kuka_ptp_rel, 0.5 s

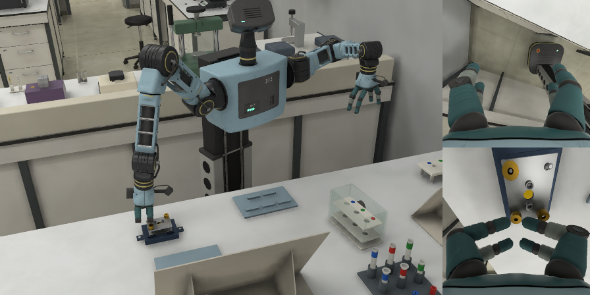R joints -16 146 -60 122 -28 18 165, 192 -557 52, -7 -12 -99, 91 -42 -1, 14, tips 19 -15 109, 19 16 109, -19 12 108, -19 -13 108. L joints 97 110 -77 134 -78 106 -64, 279 402 211, 0 0 -100, 0 -100 0, 112, tips 19 66 131, 19 -66 131, -19 -66 131, -19 66 131. Torso joints 757. Base. Camera 1361 -1053 988, -72 50 -48, 59 81 -4

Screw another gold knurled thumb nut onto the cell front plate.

R: PTP_REL {A1 9.36, A2 -3.34, A3 -3.45, A4 1.45, A5 -15.77, A6 -2.25, A7 -25.54}
R: GRIP(13.6)
R: SET_middle({middle_x 0.0, middle_y 1.2, middle_z 0.5})
